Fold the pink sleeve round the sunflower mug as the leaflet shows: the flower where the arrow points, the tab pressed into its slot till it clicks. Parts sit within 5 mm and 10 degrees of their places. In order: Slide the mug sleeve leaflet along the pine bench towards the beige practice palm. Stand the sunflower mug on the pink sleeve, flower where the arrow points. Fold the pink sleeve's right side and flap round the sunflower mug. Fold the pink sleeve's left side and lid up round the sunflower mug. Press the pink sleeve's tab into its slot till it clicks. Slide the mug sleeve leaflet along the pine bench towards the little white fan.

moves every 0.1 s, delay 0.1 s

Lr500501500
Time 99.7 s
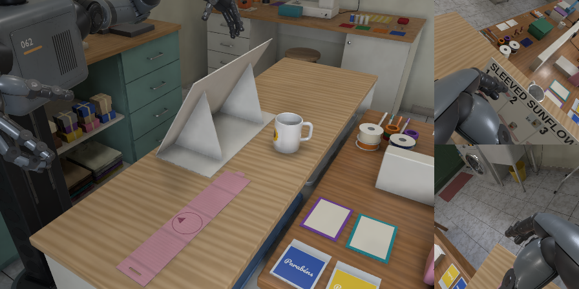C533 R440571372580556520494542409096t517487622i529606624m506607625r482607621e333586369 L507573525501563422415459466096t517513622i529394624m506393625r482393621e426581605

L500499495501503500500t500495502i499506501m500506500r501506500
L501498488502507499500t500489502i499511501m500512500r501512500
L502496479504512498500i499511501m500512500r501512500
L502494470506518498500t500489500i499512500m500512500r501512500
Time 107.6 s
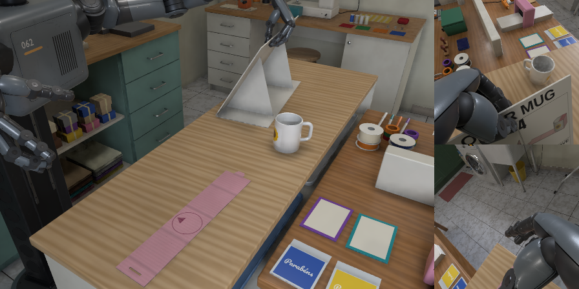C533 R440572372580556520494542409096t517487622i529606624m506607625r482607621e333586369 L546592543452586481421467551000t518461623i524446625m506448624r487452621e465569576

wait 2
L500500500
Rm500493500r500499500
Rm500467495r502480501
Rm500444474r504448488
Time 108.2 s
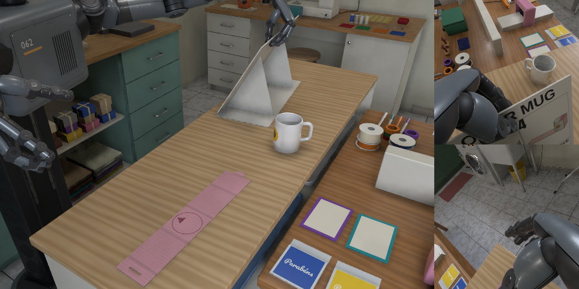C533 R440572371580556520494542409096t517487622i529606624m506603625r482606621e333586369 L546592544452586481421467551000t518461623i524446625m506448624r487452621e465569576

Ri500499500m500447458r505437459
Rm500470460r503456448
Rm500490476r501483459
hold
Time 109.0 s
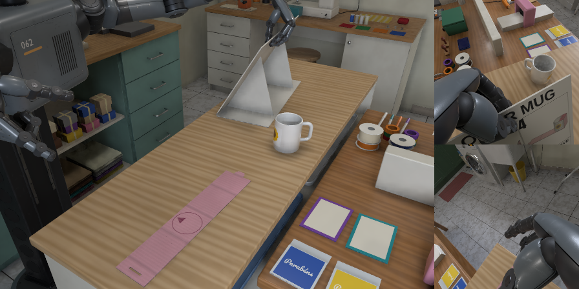C533 R440572371580556521495541409068t517488622i529601625m506544575r487540567e333586369 L546592544453586481421467551000t518461623i524446625m506448624r487451621e465569576

R502517496495492501500i500495500 Lt500501500i500499500m500499500r500499500
R502522495493491501500t500504501i500498500 L500500500t500502500i500498500m500498500r500498500
R503524494492490500500t500516502i499485501m500500498r500500498 L503494499t500502500i500498500m500497500r500497500
R503524494493489500500t500501500i500499500m500500501r500501500 L506487498t500505499i501493499m500493500r499493500
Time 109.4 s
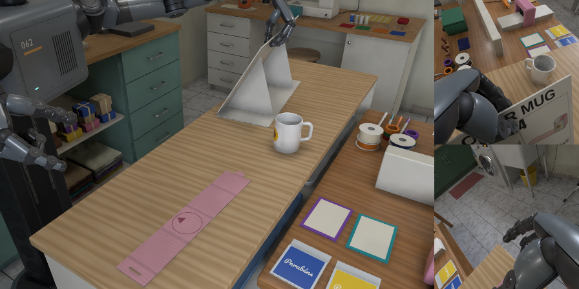C533 R441580370577559525505533406054t517498624i528594625m506544575r487540567e330592372 L546592544452586481421467551002t518464624i524444625m506446624r487450622e465569576

R503524494493489501500t500512500i499488500m500500498r500500499 L510478495t500511499i501489499m500488500r499487500
R504524494492490501500t500492498i501508499m500500501r500500501 L512473490500498499500t499515500i501485500m500484501r499484500
R504523494492490501500t500494499 L506479477500490497500t499518500i502483500m500483501r498482500e500493501
R503522494492489501500t500492499 L497487464499482495500t500518500i502482500m500482500r498482500
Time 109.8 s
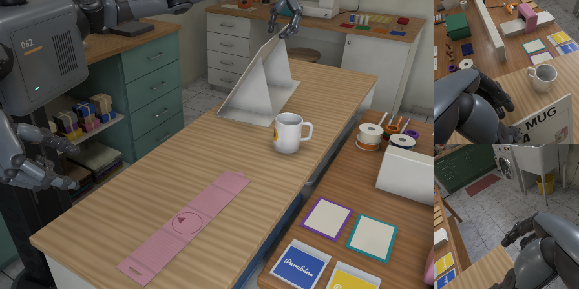C533 R443590367572563530521522405045t517504624i527588626m506544574r487540566e326598377 L551583540454586479419468549027t517476623i525431625m506432624r486436622e469564569

R502521495492489500500 L490494459497478494500t500519500i502482500m500481500r498479500
R502521495493490500500 L487497456496477494500t500519500i502482500m500481500r498483501
R504519494493490500500 L487499453496476494500t500518500i501485500m500481500r498481500
R504518494492490501500 L488499451496476494500t500518498i502484499m500482500r498483499
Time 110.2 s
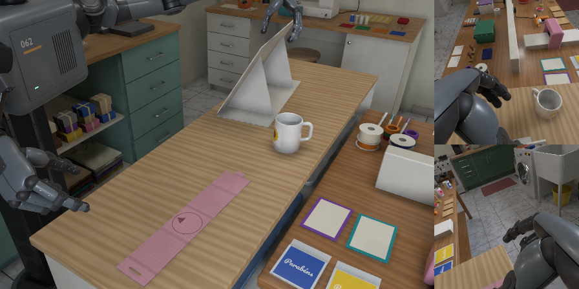C533 R444600365566567534536511407053t517499624i528594625m506544575r487540566e322601381 L547580522471589464405477521073t517498624i528409625m506409625r484412622e463567579

R504517494492490501500 L489499452496477494500i501489499m500487500r498483499
R503516494492490500500 L489499454497477494500i501492499r499490499
R503516495492489500500 L490502456497476494500
R503516495493489501500 L492504458496476494500m500499500r500499500
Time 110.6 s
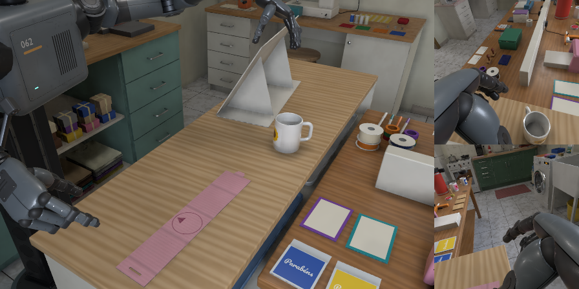C533 R446607363560572535550501413053t517499624i528594625m506544575r487540566e321602382 L543580501494589455402487487096t517513622i529395624m506394625r482394621e462569581

R503517494493490501500 L495511463496477494500r500499500e512507482
R504520494492490501500 L498520469497477494500e511511481
R504525495493490500500 L501532480497477494500
R504529496494491500500 L503542489497478494500
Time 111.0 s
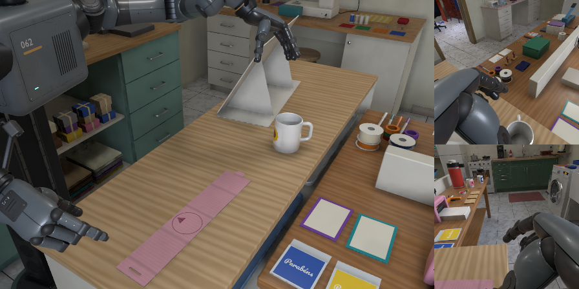C533 R447616360553577536563492423053t517499624i528594625m506544575r487540566e322603382 L543586486519586453411494454096t517513622i529395624m506393625r482393621e467573573

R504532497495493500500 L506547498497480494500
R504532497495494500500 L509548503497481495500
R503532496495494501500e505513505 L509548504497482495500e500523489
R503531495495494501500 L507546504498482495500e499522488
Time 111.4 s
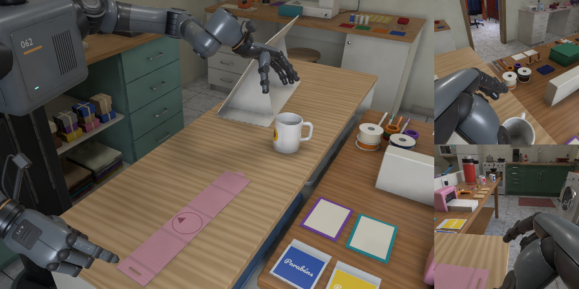C533 R449630359549580535571487431053t517499624i528594625m506544575r487540566e323607384 L546606486539582458428498430096t517513622i529395624m506393625r482393621e468584567

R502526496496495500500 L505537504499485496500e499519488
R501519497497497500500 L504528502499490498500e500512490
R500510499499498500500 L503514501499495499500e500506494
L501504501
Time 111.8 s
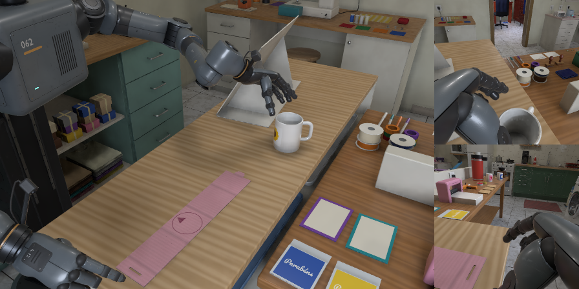C533 R449640357546582534576484437053t517499624i528594625m506544575r487540566e326611386 L549621487550579465443500418096t517513622i529395624m506393625r482393621e468591562

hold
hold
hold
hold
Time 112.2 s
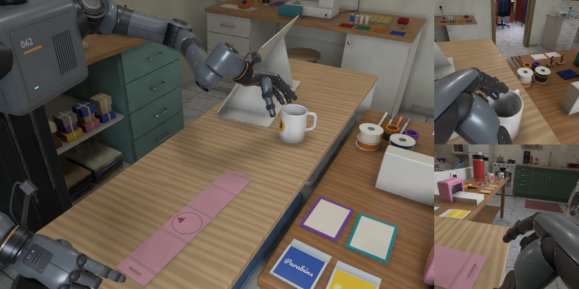C533 R449640357546582535576484437053t517499624i528594625m506544575r487540566e326612386 L549621487551579465443500418096t517513622i529395624m506393625r482393621e468592562

hold
R500500500
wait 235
L503499507500496500500
L506498516500491500500
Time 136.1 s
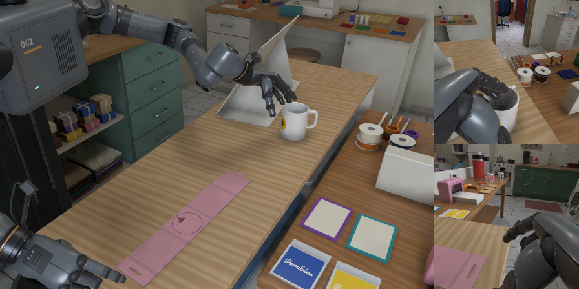C533 R449640357546582535576484437053t517499624i528594625m506544575r487540566e326611386 L549621487551579465444500417096t517513622i529395624m506393625r482393621e468592562

L509498524500487500500
L512499529500484500500
L514503528500484500500
L514508523500486500500e503500493
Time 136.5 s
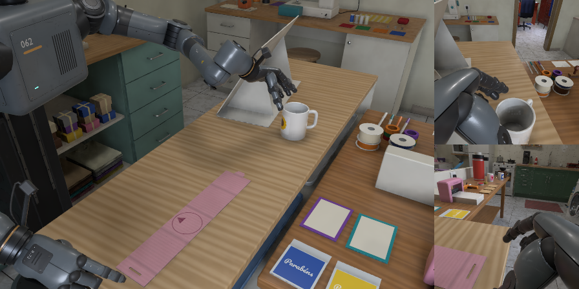C533 R449640357546582535576484437053t517499624i528594625m506544575r487540566e326611386 L553620498557579476462499408096t517513622i529395624m506393625r482393621e468592561

L512516512501491500500e503502491
L511522502e502505490
L511525497
L510524497
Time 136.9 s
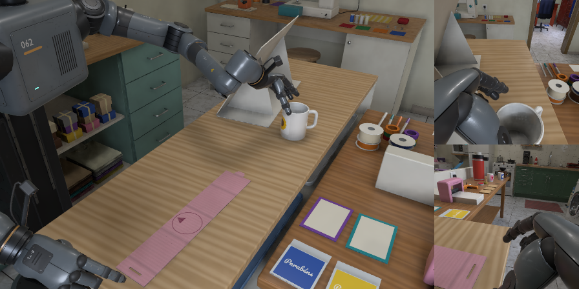C533 R449640357546582535576484437053t517499624i528594625m506544575r487540566e326612386 L559628503559579483472500404096t517513622i529395624m506393625r482393621e469594558

L507521497
L505515498
L503508499
L501503500
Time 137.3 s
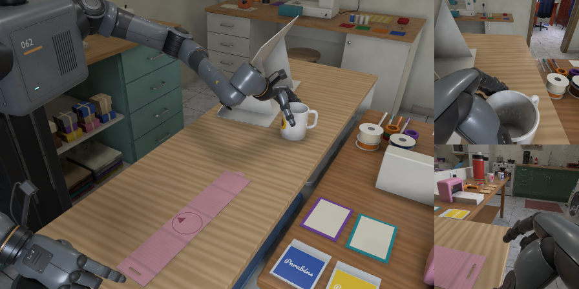C533 R449640357546582535576484437053t517499624i528594625m506544575r487540566e326612386 L562636502559579483472500404096t517513622i529395624m506393625r482393621e469597554

hold
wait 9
Lt500491502i500503501m500502500r500502500
Lt500485502i499508501m500508500r501508500
Lt500482502i499512501m500511500r501512500
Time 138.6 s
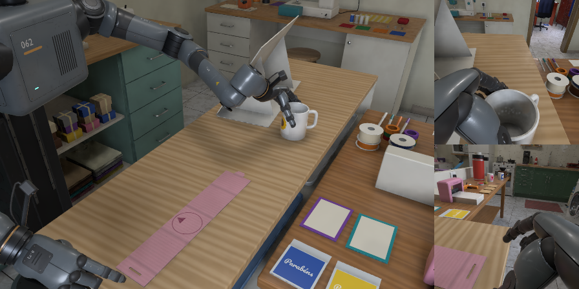C533 R449640357546582535576484437053t517499624i528594625m506544575r487540566e326612386 L562636502559579483472500404096t517512622i529396624m506393625r482393621e469597554

Lt500487500i500502500m500511500r501511500
Lt500502500i501495499m500511500r501511500
Lm500511500r501511500
Lt500488500i499508501m500501500r500501500
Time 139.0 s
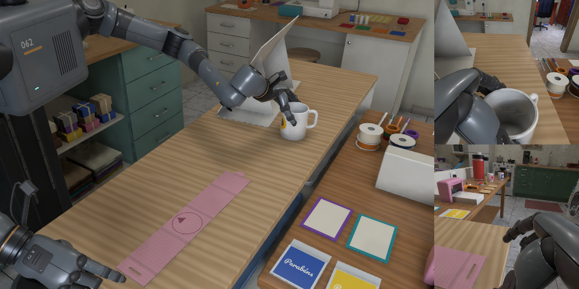C533 R449640357546582535576484437053t517499624i528594625m506544575r487540566e326612386 L562637502559579482472500404078t517498623i528401625m506406625r483407621e469597554

Lt501471499i499516502m500502500
Lt502459496i498522502m500505500
Lt502466496i499516501m500511499
Lt503466496i499516501m500513499r500501500
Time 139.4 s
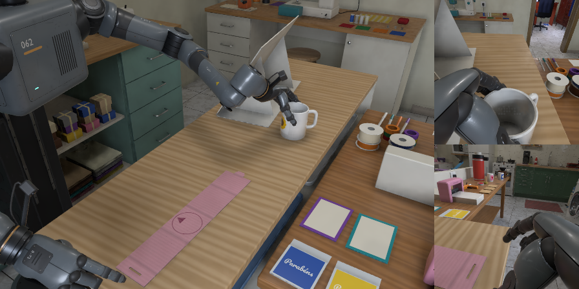C533 R449640357546582535576484437053t517499624i528594625m506544575r487540566e326612386 L562636501559579482471500404072t516495624i528406626m506406625r483408621e469597554

Li499516501
L500499501t503467495i499515501m500513499
L499493501
L498486500
L491480490500502499500
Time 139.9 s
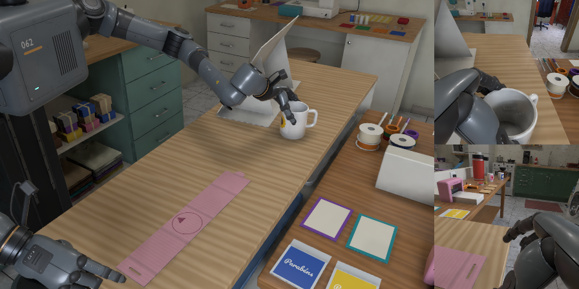C533 R450640357546582535576484437053t517499624i528594625m506544575r487540566e326612386 L562635502559579482472500404071t515495624i528407625m506407625r483409621e469597554

L482477479500505499500e502493502
L474482469500508500500e502496499
L470490462500509500500e501501495
L467495458500510500500t506467496e501504491
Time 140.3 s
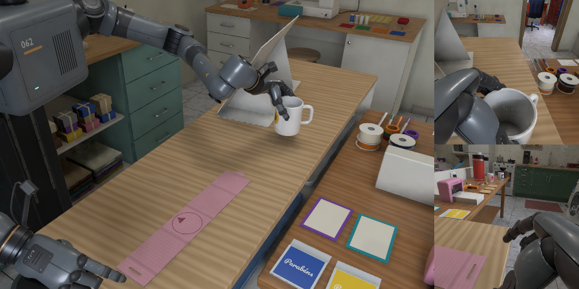C533 R449640357546582535576484437053t517499624i528594625m506544575r487540566e326612386 L554628492558579477464500407071t515495624i528407625m506407625r483409621e469595554

L467493458500510500500e501504488
L466493458500510500500e501504486
L466493459500510500500e502503484
L466493459500510500500e502502483
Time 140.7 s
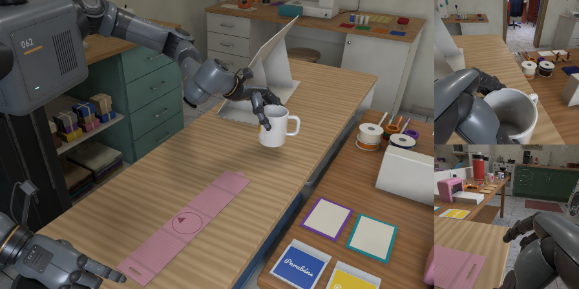C533 R450640357546582535576484437053t517499624i528594625m506544575r487540566e326612386 L539625473554579469450500413071t516495624i528407625m506407625r483409621e470597550

L466493459500510500500e501503481
L465495460500510500500e501503479
L465497460500510500500e500503478
L467500460500510500500e499503476
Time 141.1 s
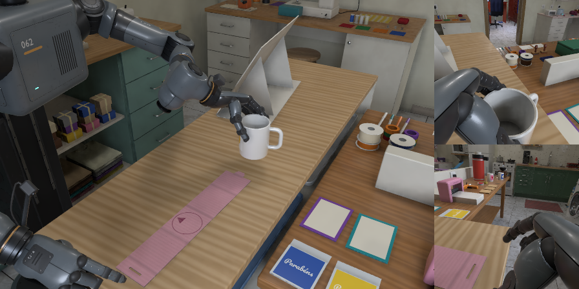C533 R449640357546582535576484437053t517499624i528594625m506544575r487540566e326612386 L525623455549579462438500422071t516495624i528407625m506407625r483409621e470598541

L468503459500510500500e498503475
L468504459499510500500e498503474
L467503459499510500500e497502473
L466502459500510500500e495501471
